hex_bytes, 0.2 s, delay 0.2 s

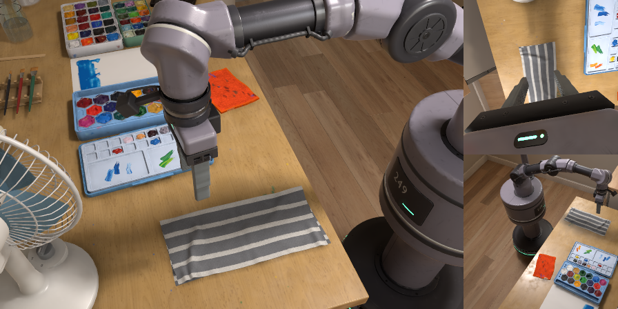R -64 529 433, 0 100 0, -40 0 92, 60. Camera 1480, 0 74 68, 100 0 0

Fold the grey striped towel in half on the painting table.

done
